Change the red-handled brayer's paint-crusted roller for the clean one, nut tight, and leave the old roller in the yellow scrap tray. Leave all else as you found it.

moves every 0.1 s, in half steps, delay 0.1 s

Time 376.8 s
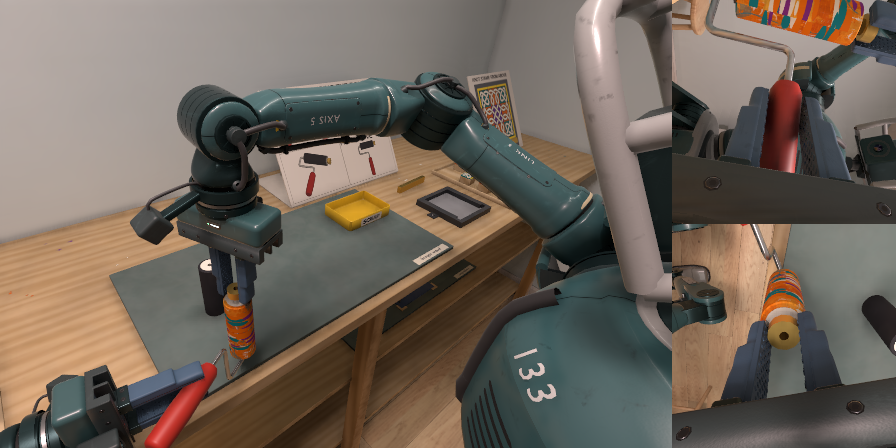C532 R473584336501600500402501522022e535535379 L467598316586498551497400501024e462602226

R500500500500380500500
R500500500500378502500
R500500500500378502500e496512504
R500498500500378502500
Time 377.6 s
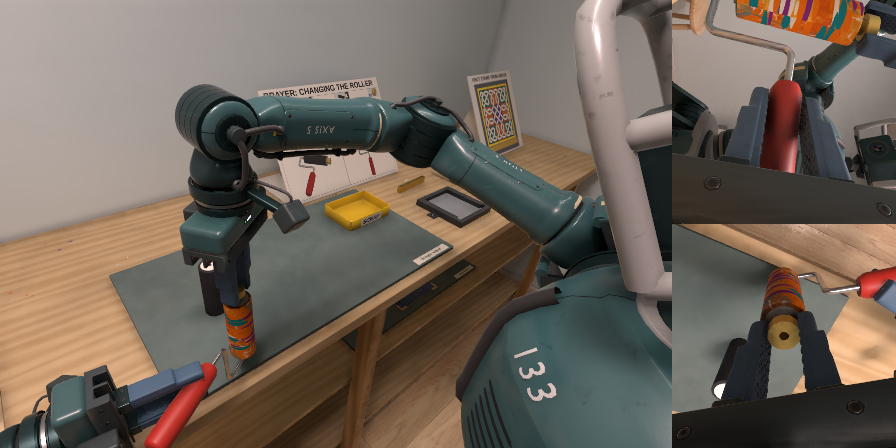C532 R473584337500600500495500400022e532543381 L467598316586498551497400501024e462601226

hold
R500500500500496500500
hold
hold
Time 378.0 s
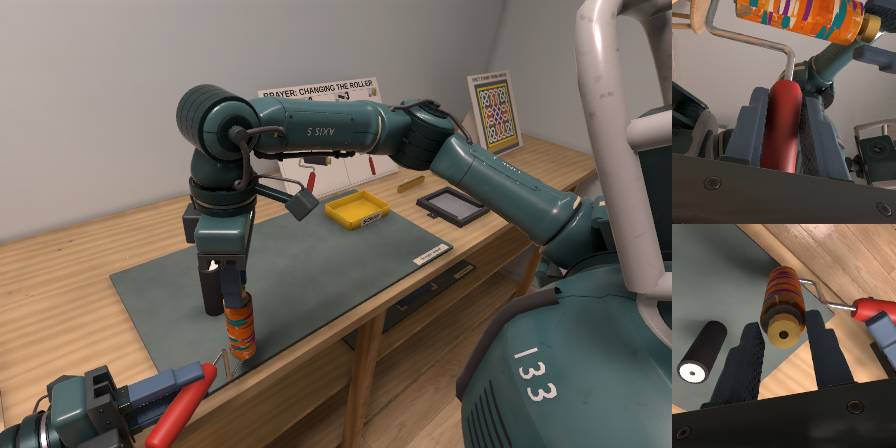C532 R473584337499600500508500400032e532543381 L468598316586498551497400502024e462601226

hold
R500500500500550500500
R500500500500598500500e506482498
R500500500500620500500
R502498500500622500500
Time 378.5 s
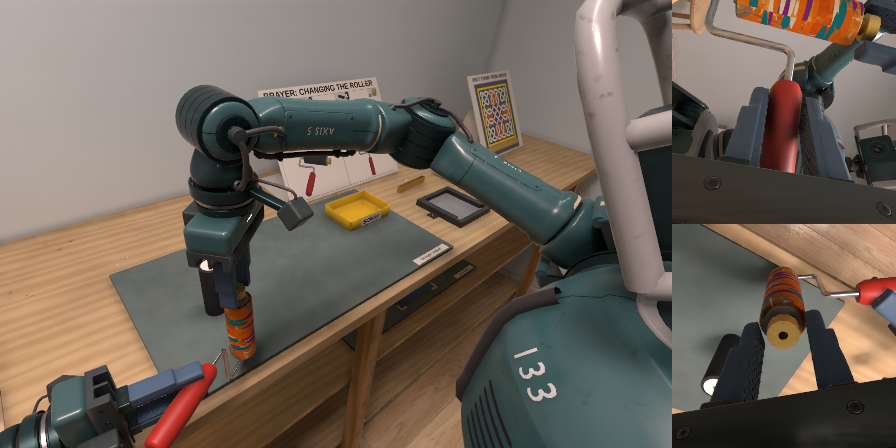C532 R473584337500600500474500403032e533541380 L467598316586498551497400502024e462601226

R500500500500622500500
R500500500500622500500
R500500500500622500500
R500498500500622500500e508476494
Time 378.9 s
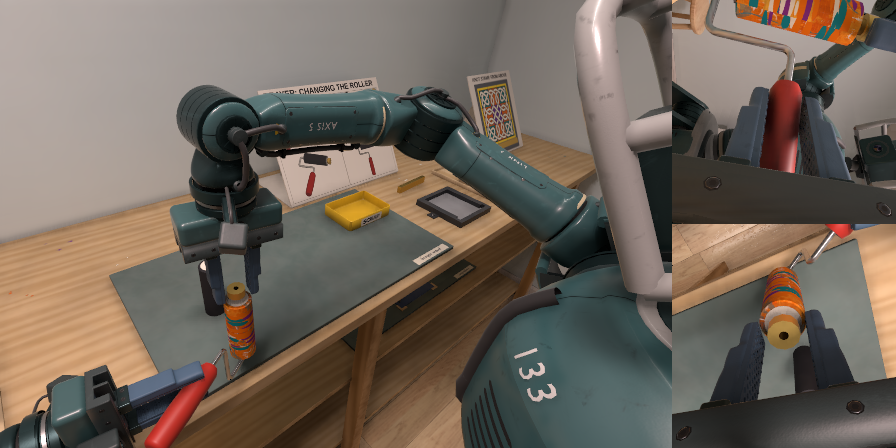C532 R473584336500600501405500469032e534537380 L467598316586498551497400502024e462601226

R500500500500622500500
R500500500500622500500
R502500500500622500500
R502500500500622500500
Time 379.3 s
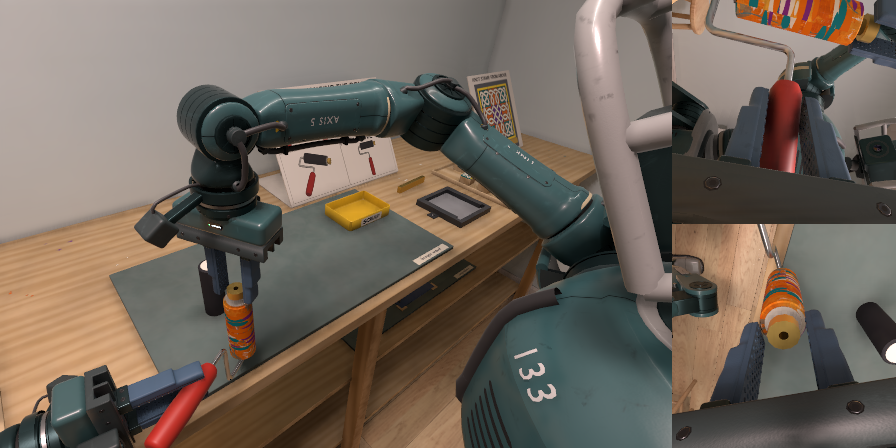C532 R473584337501600501411500545032e535534379 L468598316586498551497400502024e462602226

R500500500500622500500e508472488
R500498500500622500500
R500498500500622500500
R500500500500620500500
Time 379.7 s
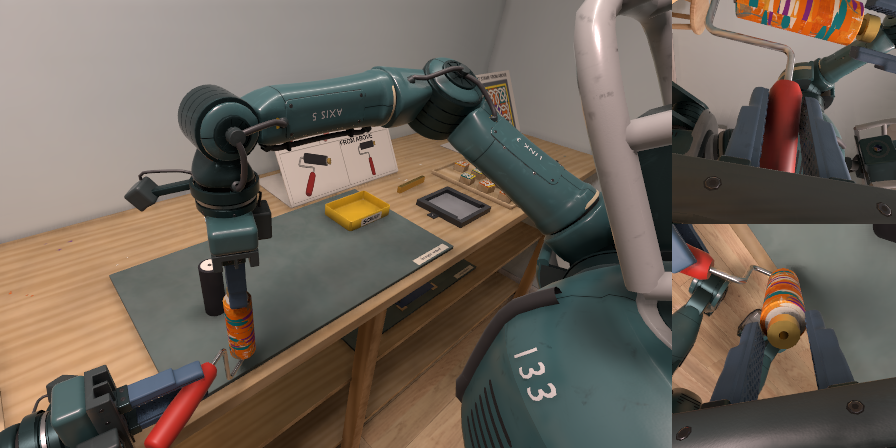C532 R473584336501600500479500598032e537528377 L467598316586498551497400502024e462601226

R500500500500622500500
R502500500500622500500e510470478
R502500500500622500500
R500500500500620500500
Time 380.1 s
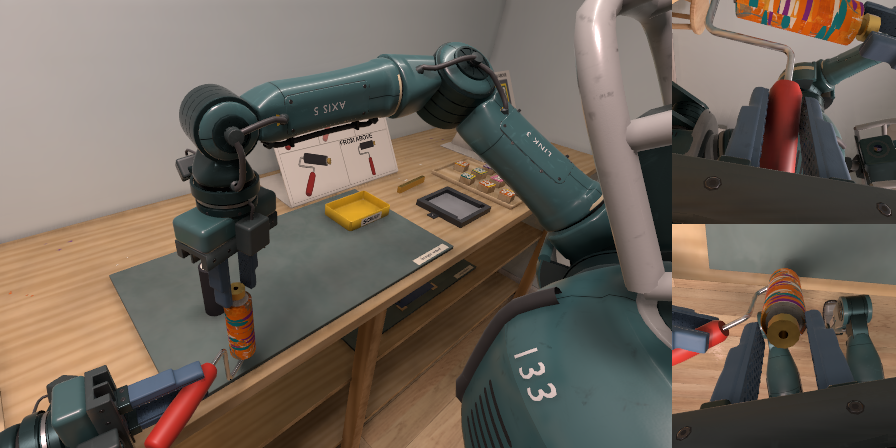C532 R473584337500600499562500578032e539523373 L468598316586498551497400502024e462602226

R500500500500622500500
R500500500500622500500
R500498500500622498500
R500498500500614498479
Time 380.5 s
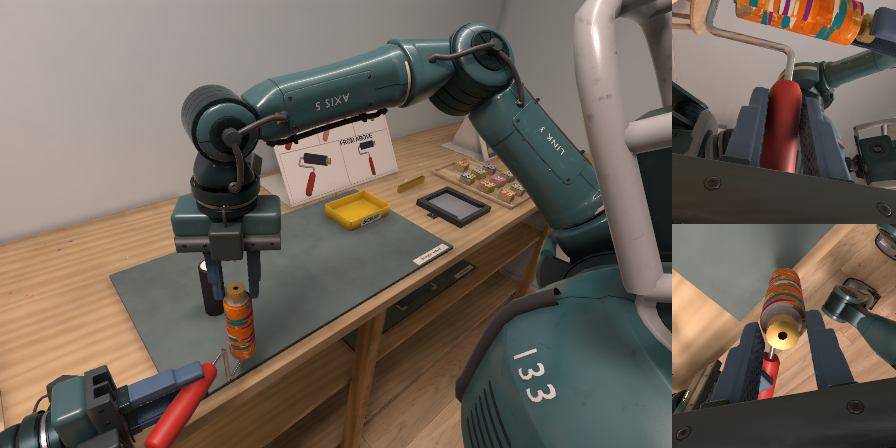C532 R473584337499600499600501502032e541518368 L468598316586498551497400502024e462602226

R500500500500572500500
R500500500500528500500
R500500500500504500500
R500500500500490500500 L500498500
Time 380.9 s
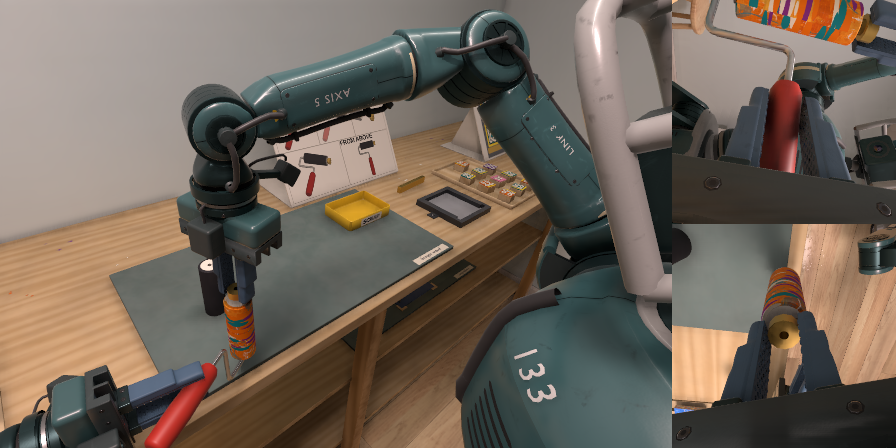C532 R473584337500600499586500449022e542515365 L468598316586498551497400502024e462602226

R500500500500450500500
R500500500500406500500e494514518
R500502500500384500500
R502500500500380500500
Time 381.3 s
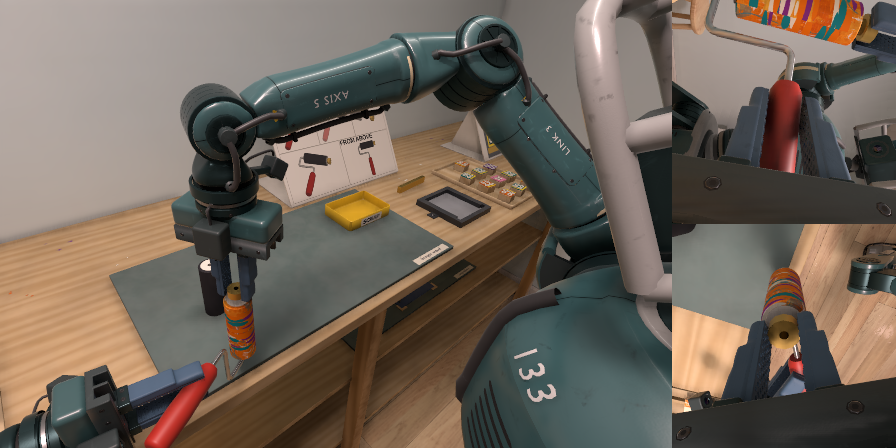C532 R473584337500600499598500482022e541516367 L468598316586498551497400502024e462601226

R502502500500378500500
R500500500500378500500
R500500500500378500500
R500500500500378500500
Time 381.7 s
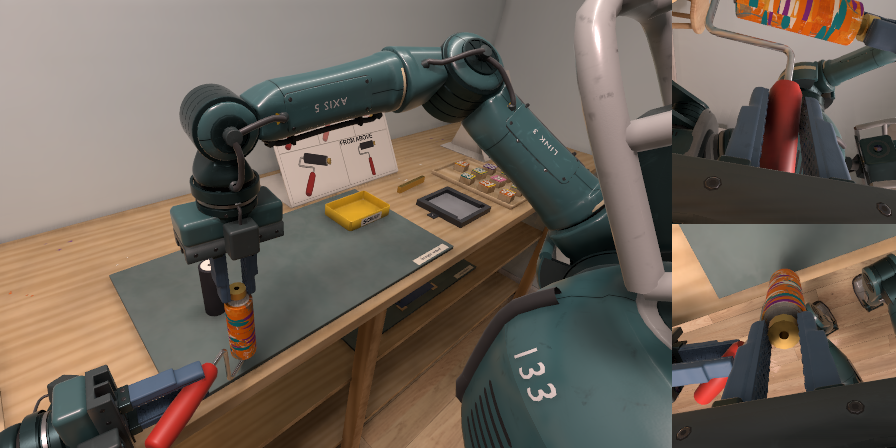C532 R473584337500600499577500564022e539522372 L468598316586498551497400502024e462601226

R500502500500378500500
R500500500500378500500e492522512
R500500500500380498500
R500500500500380500500
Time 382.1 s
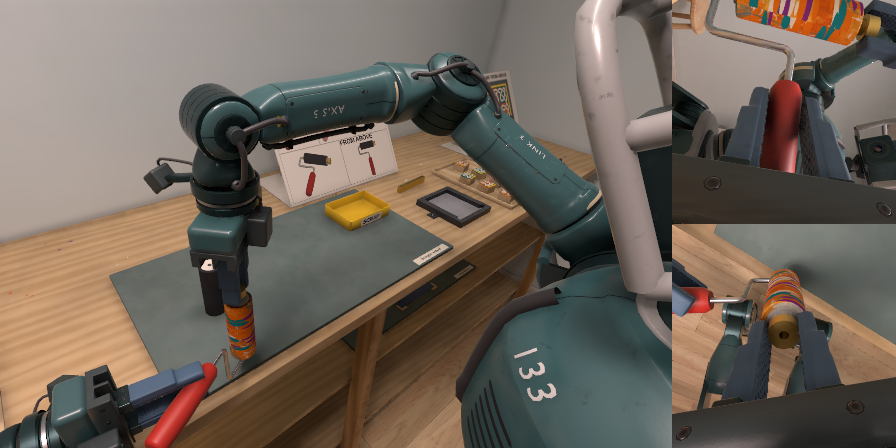C532 R473584337500600500498501600022e537528376 L468598316586498551497400502024e462601226

R500500500500378500500
R502500500500378500500
R500500500500378500500
R500500500500378500500e494516504
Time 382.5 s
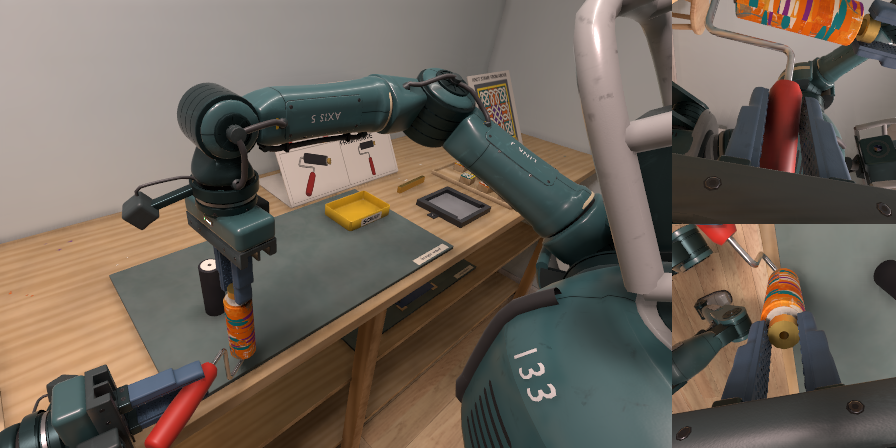C532 R473584336501600500416501554022e535534379 L468598316586498551497400502024e462601226

R500500500500378500500
R502500500500378500500
R500500500500378500500
R500500500500378500500
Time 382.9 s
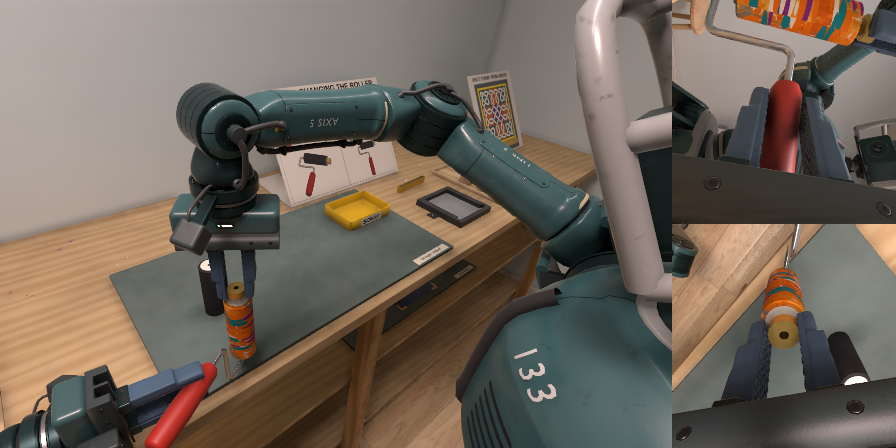C532 R473584336500600500402501479022e534537380 L468598316586498551497400502024e462601226

R500500500500378500500
R500500500500378500500
R500500500500378500500e498510502
R500502500500386500514
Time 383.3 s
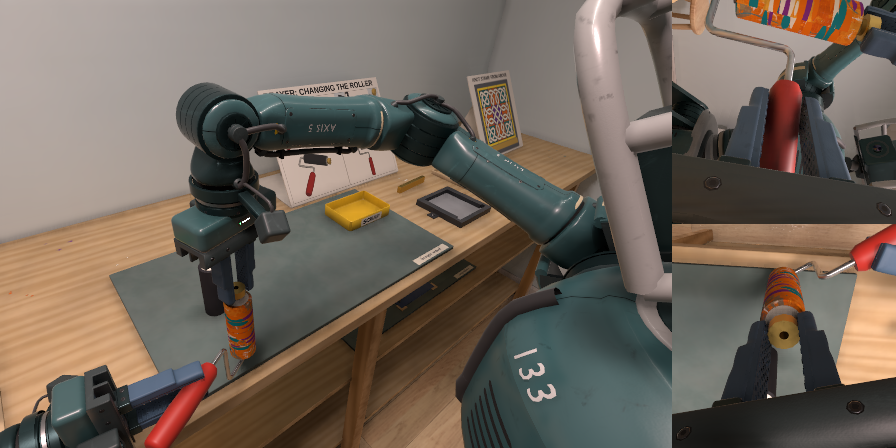C532 R473584337500600500464500407022e533542381 L468598316586498551497400502024e462602226

R500502500500428500511
R500500500500472500500
hold
hold
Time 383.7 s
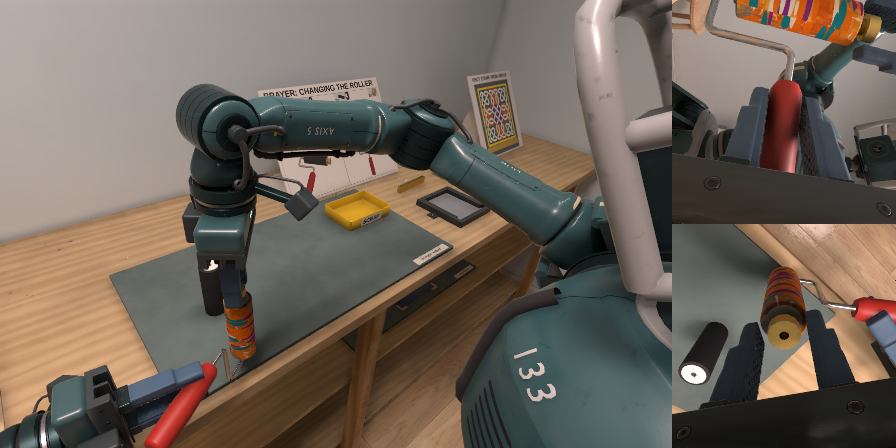C532 R473584337500600500507500400033e532543381 L468598316586498551497400502024e462601226

hold
R500500500500550500500
R500500500500598500500
R502500500500620500500
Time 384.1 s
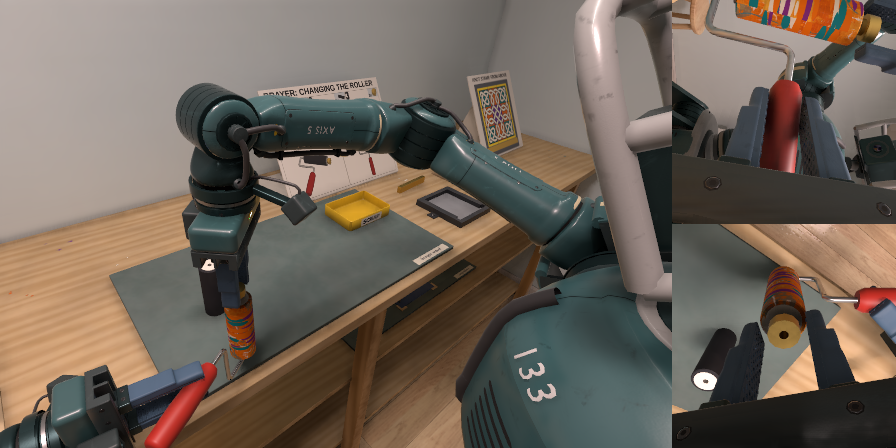C532 R473584337500600500473500404033e533542381 L468598316586498551497400502024e462601226

R502500500500622500500
R500500500500624500500e506478496
R500500500500622500500
R500500500500622500500
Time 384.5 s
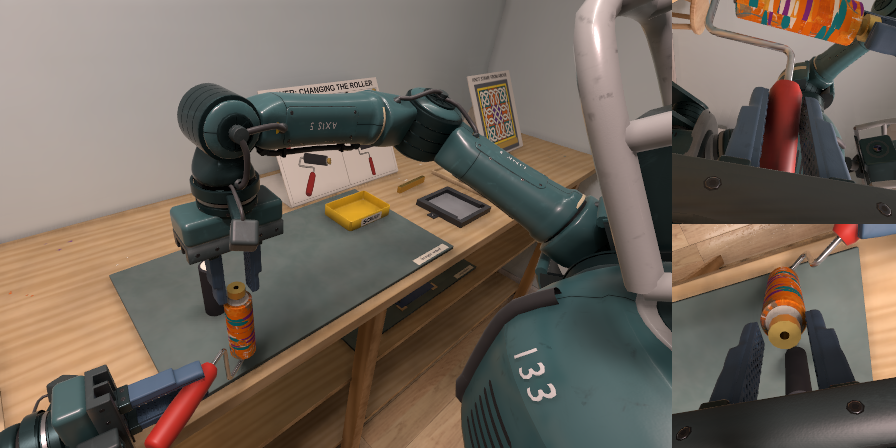C532 R473584337500600501408500460033e534538380 L468598316586498551497400502024e462601226

R500500500500622500500
R500500500500622500500
R500500500500620500500e508476492
R502500498500622500500
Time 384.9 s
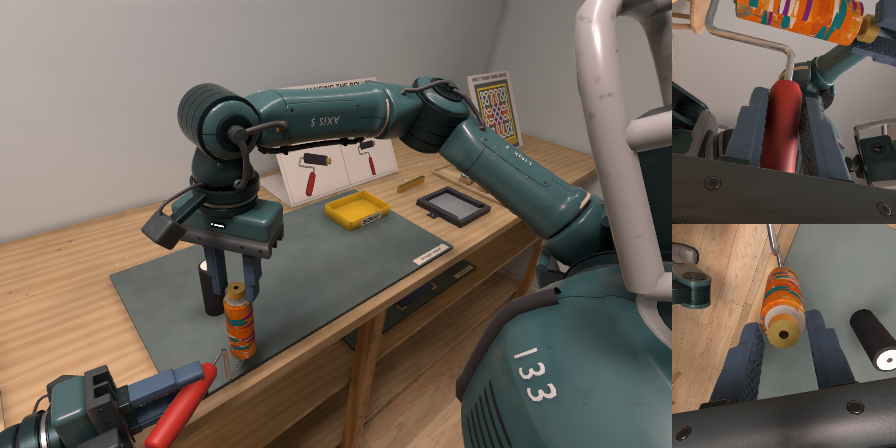C532 R473584337500600501406500535033e535535379 L468598316586498551497400502024e462601226

R500498498500622500500
R500498500500622500500
R500500500500622500500
R500500500500622500500e510472486
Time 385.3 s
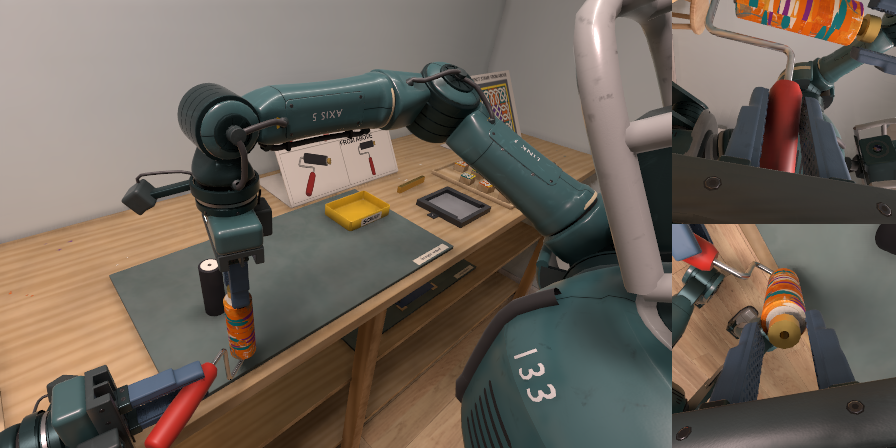C532 R473584336501600500479500598033e537529377 L468598316586498551497400502024e462602226

R500500500500620500500
R500500500500622500500
R500500500500622500500
R500500500500620500500
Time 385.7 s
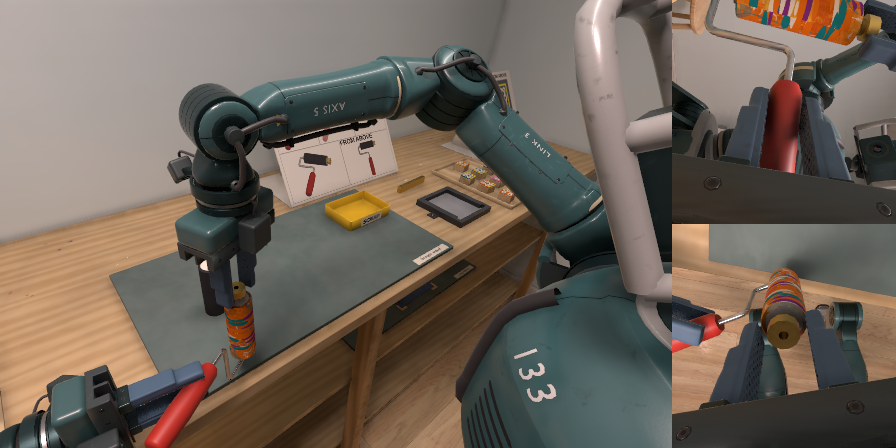C532 R473584337500600499562500578033e539524374 L468598316586498551497400502024e462602226

R502498500500620500500e510470476
R500500500500622500500
R500500498500622500500
R500500500500622500500
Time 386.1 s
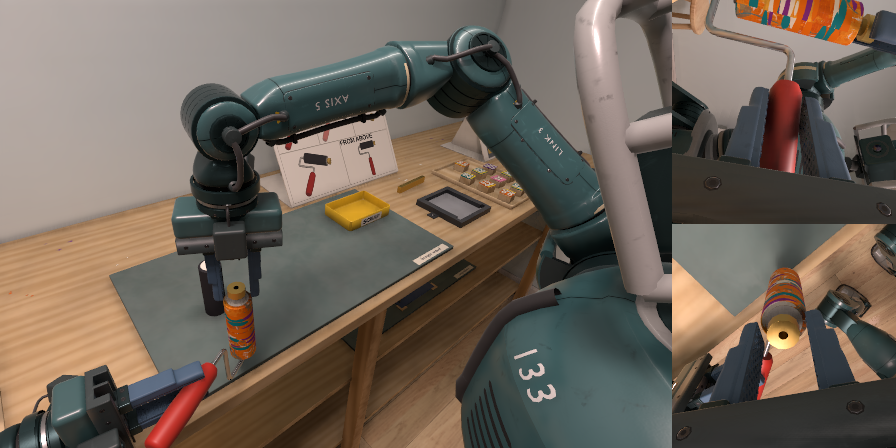C532 R473584337500600499599500512033e540519370 L468598316586498551497400502024e462602226

R500500500500614500479
R500500500500572500500
R500498500500528500500
hold
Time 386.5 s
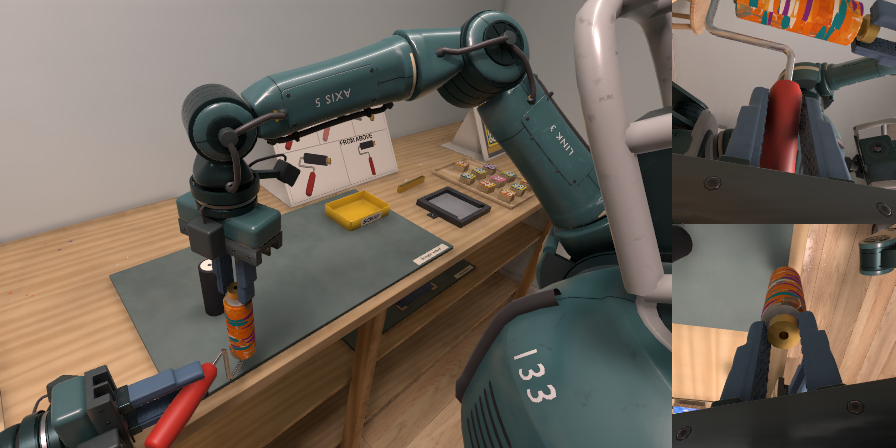C532 R473584337499600499586501450022e542515365 L468598316586498551497400502024e462602226

R500500500500492500500
R500500500500450500500
R500500500500404498500
R500500500500382500500
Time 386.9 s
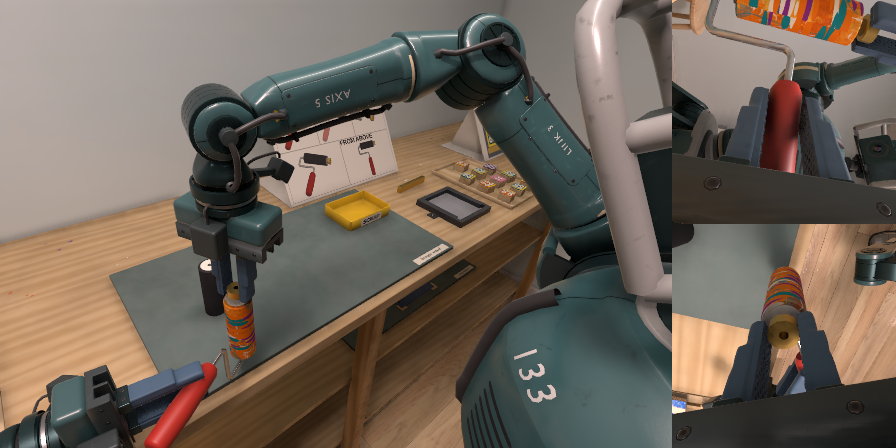C532 R473584337499600499596500471022e541516366 L468598316586498551497400502024e462602226

R500500500500380500500e492522524
R500500500500380500500
R500498500500378500500
R500500500500378500500
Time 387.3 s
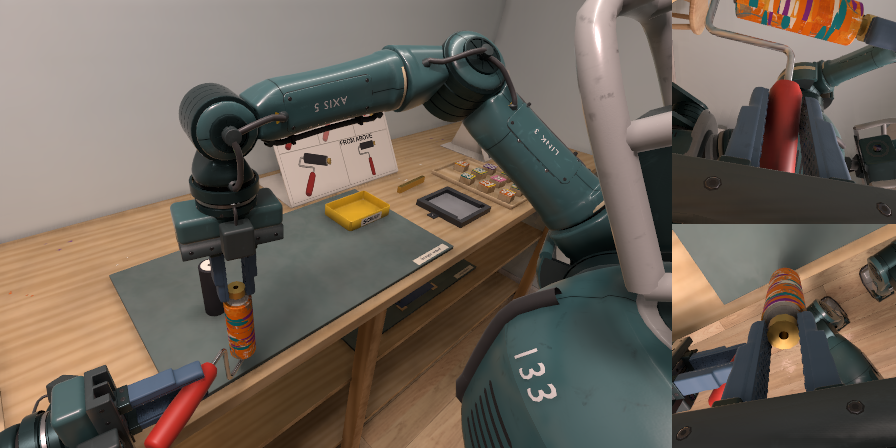C532 R473584336500600499584500555022e539521371 L468598316586498551496400502024e462601226

R500500500500378500500
R500500500500378500500
R500500500500378500500e494520512
R502500500500378500500
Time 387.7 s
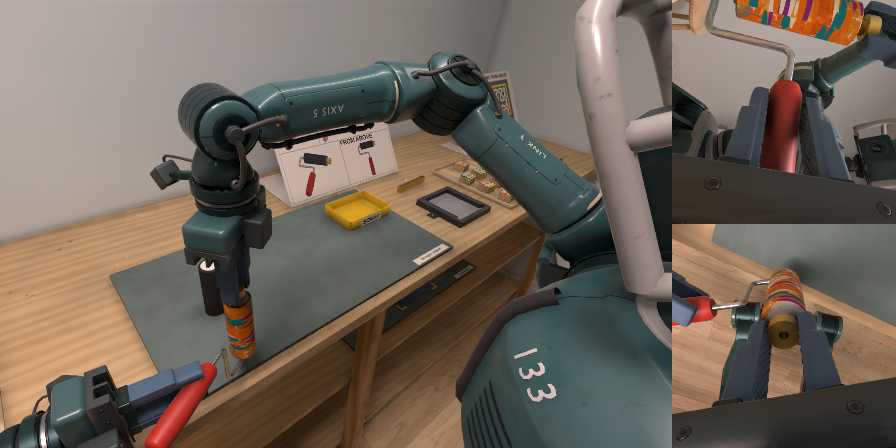C532 R473584336501600499510501599022e537527376 L467598316586498551496400501024e462602226

R502500500500378500500
R500500500500380500500
R500500500500380500500
R500500500500378500500
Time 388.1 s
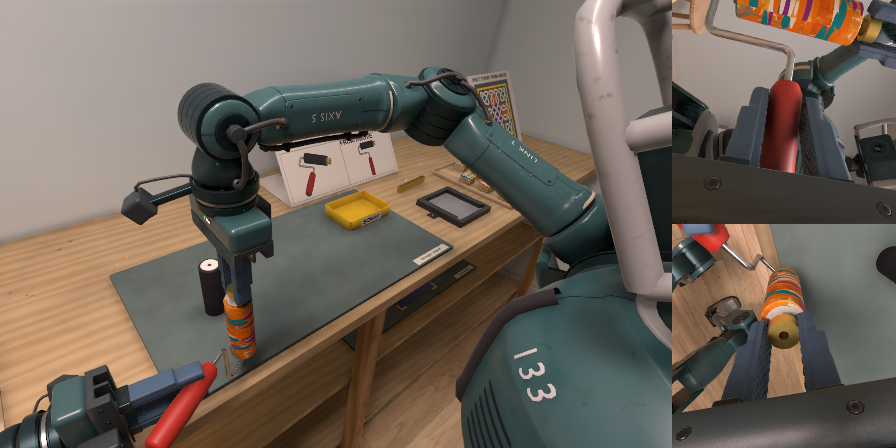C532 R473584336501600500430501571022e536532378 L468598316586498551497400501024e462602226

R500500500500378502500
R500500500500378502500e494514504
R500500500500378500500
R500500498500378500500
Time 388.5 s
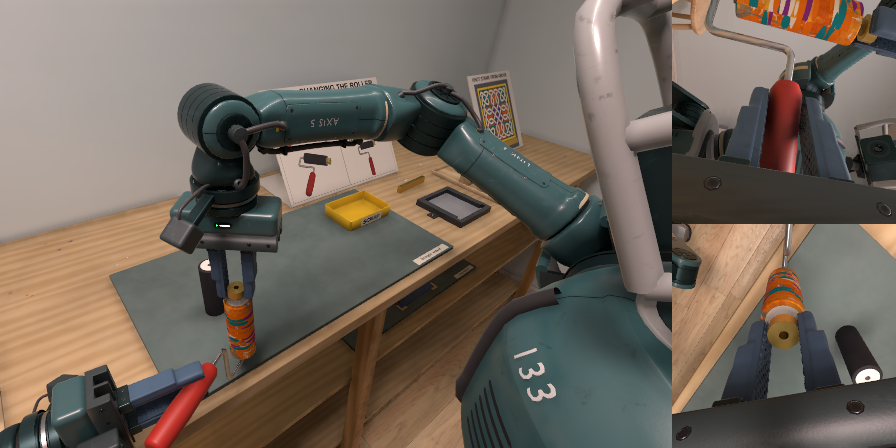C532 R473584337500600501402500480022e534537380 L468598316586498551497400502024e462601226

R500500498500378500500
R500500500500378500500
R500500500500378500500
R500500500500378500500
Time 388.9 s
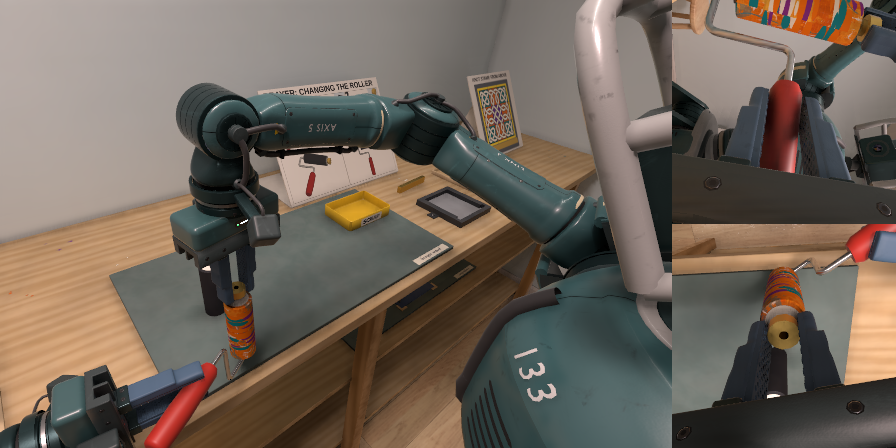C532 R473584337500600500444500417022e533540380 L468598316586498551497400502024e462601226

R500498500500386500500
R500498500500428500500
R500496500500472500500
R502494500e502490498
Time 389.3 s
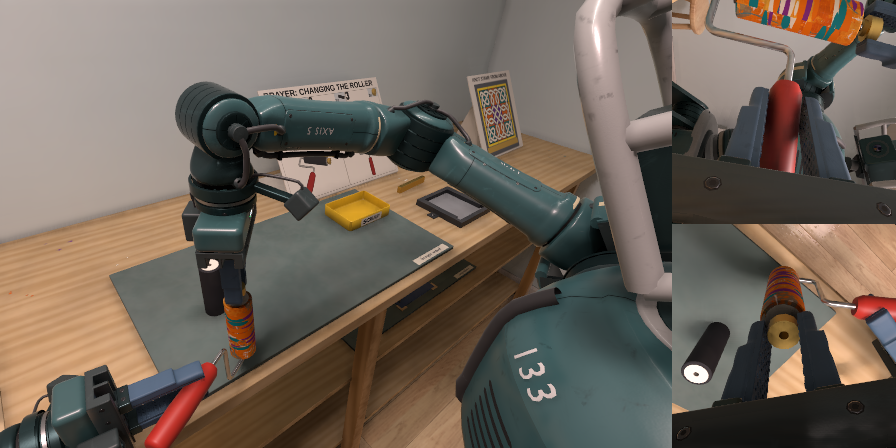C532 R473583337499600500506500400022e532543381 L468598316586498551497400502024e462601226

R502492500
R500494500
hold
hold
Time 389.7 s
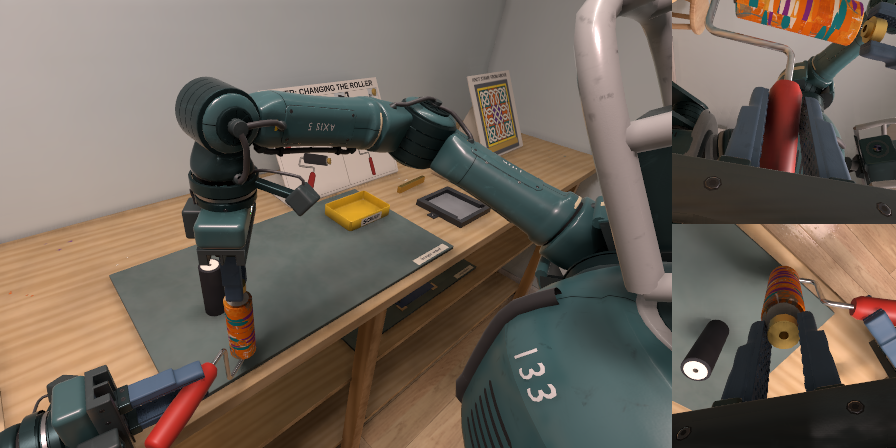C532 R473582337500600500507500400022e532542380 L468598316586498551496400502024e462602226

hold
R502496502500508500500
R504494504500520500500
R508492512500540500500
R512492520500560500500
